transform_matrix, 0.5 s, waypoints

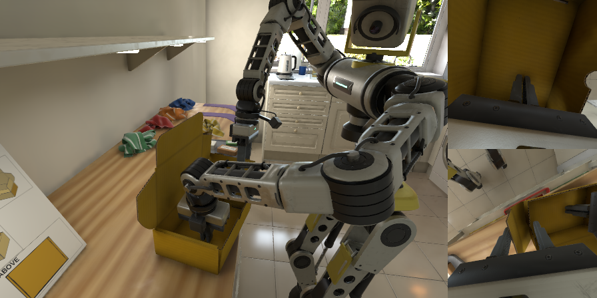R 375 48 139, 4 15 -99, 36 92 15, 46. L 475 212 19, -5 -26 -96, -93 36 -5, 5. Base. Camera 448 740 487, -2 -92 -40, -100 1 2
right matrix: -0.932 0.360 0.039 0.375 0.362 0.921 0.146 0.048 0.016 0.150 -0.989 0.139; gripper: 0.046
left matrix: -0.357 -0.933 -0.051 0.475 -0.896 0.357 -0.263 0.212 0.263 -0.048 -0.963 0.019; gripper: 0.005
base: 0.000 0.000 0.000

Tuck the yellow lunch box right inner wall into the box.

right matrix: -0.924 0.363 0.123 0.368 0.383 0.875 0.295 0.029 0.000 0.319 -0.948 0.126; gripper: 0.044
left matrix: -0.356 -0.933 -0.058 0.472 -0.893 0.358 -0.274 0.208 0.276 -0.046 -0.960 0.014; gripper: 0.007
